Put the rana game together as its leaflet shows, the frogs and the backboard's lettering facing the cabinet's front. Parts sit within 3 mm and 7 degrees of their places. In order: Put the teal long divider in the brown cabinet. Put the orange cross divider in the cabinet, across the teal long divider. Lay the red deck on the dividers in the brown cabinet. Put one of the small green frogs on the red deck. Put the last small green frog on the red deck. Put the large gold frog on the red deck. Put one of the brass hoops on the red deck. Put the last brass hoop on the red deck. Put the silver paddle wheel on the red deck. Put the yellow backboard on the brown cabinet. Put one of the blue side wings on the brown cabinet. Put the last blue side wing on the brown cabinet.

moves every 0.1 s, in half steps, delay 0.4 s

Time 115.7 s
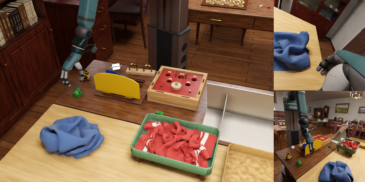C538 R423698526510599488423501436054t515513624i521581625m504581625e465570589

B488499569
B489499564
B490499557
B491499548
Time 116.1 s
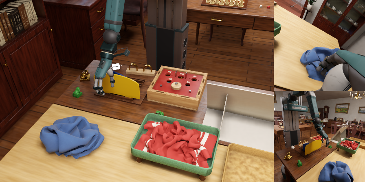C538 R463698511513599491440501420054t515513624i521581625m504581625e489570581

R498500501 B493500539
B494500531
R497500499 B496500522
B498500513
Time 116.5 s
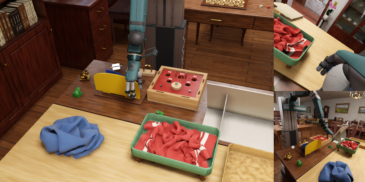C538 R496698505514599494456501410054t515513624i521581625m504581625e508570579

R497500499
hold
hold
hold
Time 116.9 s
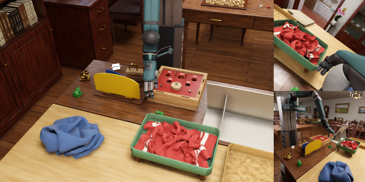C538 R512698505515599495465501406054t515513624i521581625m504581625e518570580

R504522500
R507550501
R512580502500498500500
R516592502
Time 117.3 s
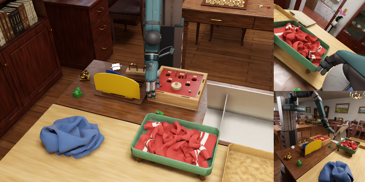C538 R513698505515599495466501406054t515513624i521581625m504581625e519570580

R514582503498498501500
R509558501
R504530498
hold
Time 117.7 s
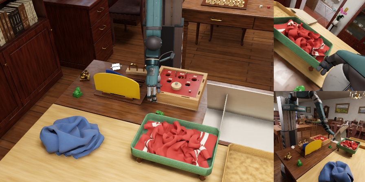C538 R515707505515599496466501406054t515513624i521581625m504581625e519579579

R500500500
R501500502500500500500
R500500500
hold
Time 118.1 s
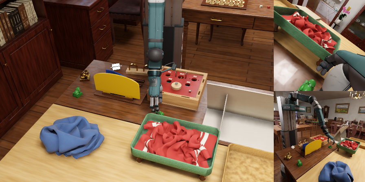C538 R517720505515599495467501406054t515513624i521581625m504581625e520592580

R498510501
R499528503
R499544503
R500550500
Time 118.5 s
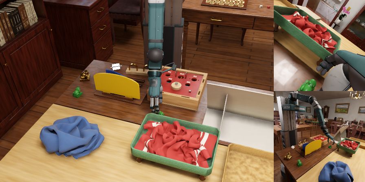C538 R517720505515599495467500406054t515513624i521581625m504581625e520592580

R500550500
R500548500
R498536501
R499520503
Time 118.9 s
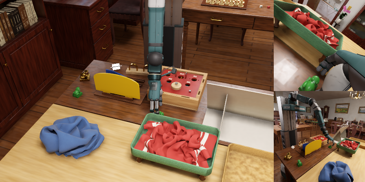C538 R517726505515599495467501406054t515513624i521581625m504581625e520598581

hold
hold
Rt500505500i500495500m500495500
hold
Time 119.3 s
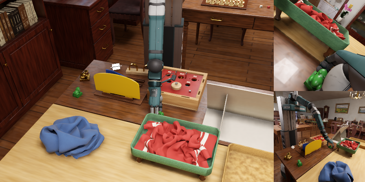C538 R517735505515599495467501406054t515513624i521581625m504581625e521610584

Rt500505500i500495500
Rt500504500i500495500m500495500
Rt500504500i500495500
Rt500504500i500501500m500496500
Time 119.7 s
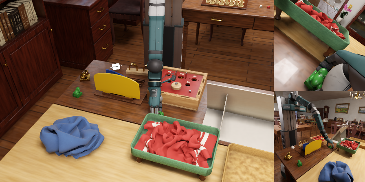C538 R517735505515599495467500406049t515515624i521579625m504579625e521610585

Rt500499500i500501500m500496500
Rm500496500
Rm500496500
Rt500506499i500496500m500499500
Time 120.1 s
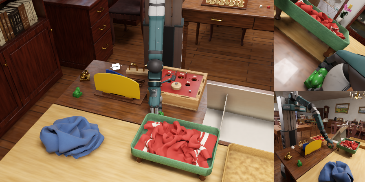C538 R517735505515599495467500406040t515519624i521574625m504574625e521610585

Rt501517497i499490498m500497499
Rt502526494i499485497m500494498
Rt502526493i499484496m500492497
Ri500483496m500490497
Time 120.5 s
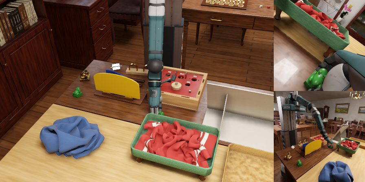C538 R517735505515599495467500406040t515518624i521575625m504570625e521610585

Rt502525493
hold
hold
R500482500
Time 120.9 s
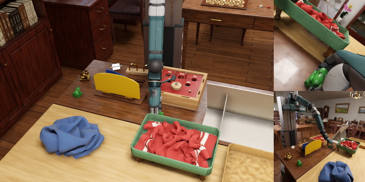C538 R517735505515599495467500406035t515522624i521573625m504571625e521610585

R500464500
R501456497
R502464499
R502478499
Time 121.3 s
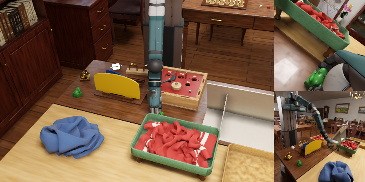C538 R517735505515599495467500406035t515522624i521573625m504570625e521610585

R500490500
hold
hold
R496480510505492507500
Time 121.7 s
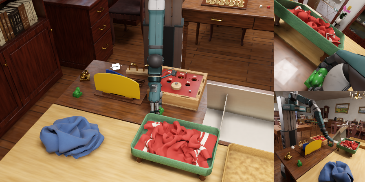C538 R517727505515599495467500406035t515522624i521573625m504570625e521601582

R487458520511484511500
R476432531518476517500
R468418543523470521500
R463406554526464522500
